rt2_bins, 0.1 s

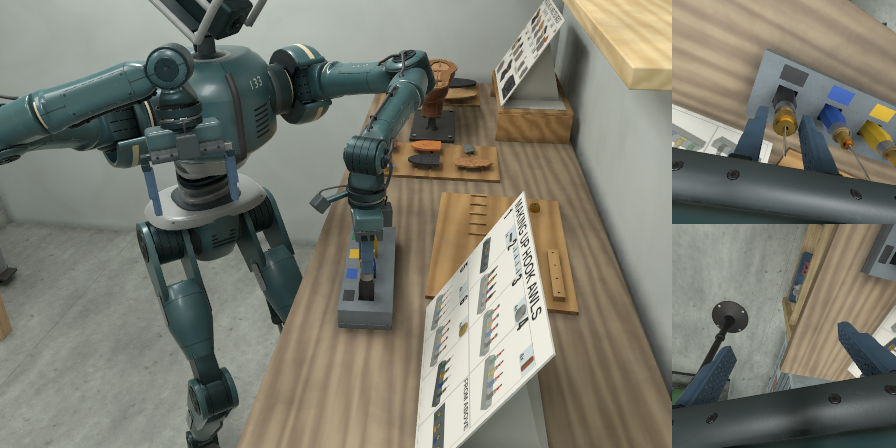R 428 -217 1115, 14 0 -99, 26 97 4, 110. L 515 54 942, 0 0 -100, -85 52 0, 34. Base. Camera 1298 -543 1565, -72 49 -48, 57 82 -2

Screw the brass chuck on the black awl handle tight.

0 128 128 128 128 128 128 0 128 128 128 128 128 170 175 128 128 128
